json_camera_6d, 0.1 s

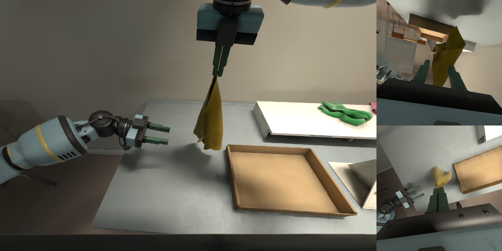R 75 -139 334, 0 56 83, 98 16 -11, 2. L -82 36 486, 96 19 19, 1 -71 70, 46. Base. Head 0 46. Camera 572, 0 -70 -72
{"right": {"position": [0.075, -0.139, 0.334], "rotation": [0.189, -0.811, 0.554, 0.982, 0.156, -0.107], "gripper": 0.002}, "left": {"position": [-0.082, 0.036, 0.486], "rotation": [-0.272, 0.672, 0.689, 0.007, -0.715, 0.699], "gripper": 0.046}, "base": [0.000, 0.000, 0.000], "head": [-0.001, 0.798]}

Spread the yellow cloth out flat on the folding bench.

{"right": {"position": [0.075, -0.139, 0.332], "rotation": [0.318, -0.783, 0.535, 0.948, 0.264, -0.178], "gripper": 0.002}, "left": {"position": [-0.080, 0.036, 0.486], "rotation": [-0.263, 0.673, 0.691, 0.007, -0.715, 0.699], "gripper": 0.040}, "base": [0.000, 0.000, 0.000], "head": [-0.001, 0.798]}
